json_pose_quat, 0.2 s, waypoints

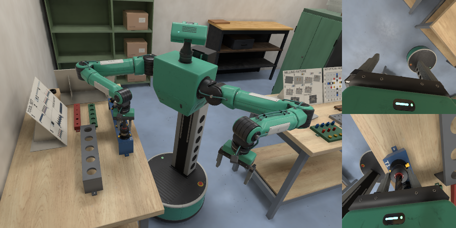R 432 -92 154, 0 1 -100, 74 -68 0, 49. L 437 548 305, 0 0 -100, 0 -100 0, 110. Base. Camera 1088 713 960, -66 -50 -56, -64 76 9
{"right": {"position": [0.432, -0.092, 0.154], "rotation": [0.003, -0.915, -0.402, 0.000], "gripper": 0.049}, "left": {"position": [0.437, 0.548, 0.305], "rotation": [0.001, 1.000, 0.000, -0.001], "gripper": 0.110}, "base": [0.000, 0.000, 0.000]}

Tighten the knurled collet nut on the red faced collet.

{"right": {"position": [0.431, -0.092, 0.154], "rotation": [0.002, -0.985, -0.173, 0.000], "gripper": 0.039}, "left": {"position": [0.437, 0.548, 0.306], "rotation": [0.000, 1.000, 0.000, 0.000]}}
